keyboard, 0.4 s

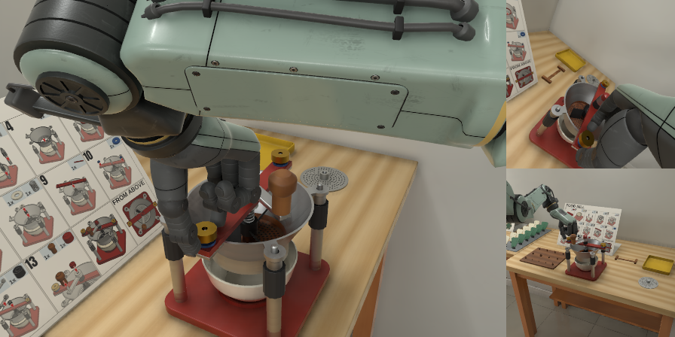R -57 294 387, 0 100 0, 46 0 89, 18, tips 20 30 149, 20 82 150, 8 52 89, -13 49 79. Base. Camera 482, -1 50 87, 100 2 0

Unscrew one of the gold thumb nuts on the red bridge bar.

> a1 w1 q1 x11 thumb 0 6 0 index 1 -5 0
